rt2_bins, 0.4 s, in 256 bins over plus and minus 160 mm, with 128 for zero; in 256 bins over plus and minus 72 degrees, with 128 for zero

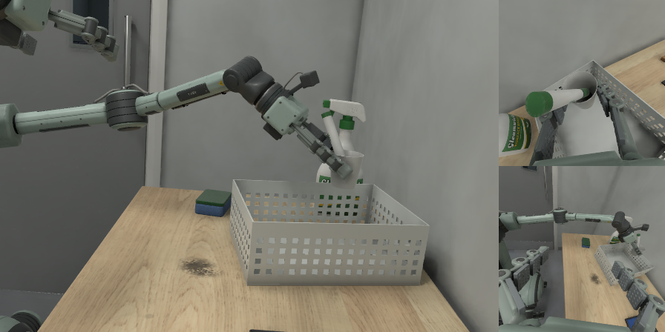R 443 -196 351, 26 87 -42, 96 -28 2, 116. L 867 -13 182, 79 -23 -57, -29 -96 0, 52. Camera 684 -923 393, 2 97 -24, 100 0 8

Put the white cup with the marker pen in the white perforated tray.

0 128 128 128 128 128 128 0 134 126 106 128 128 128 150
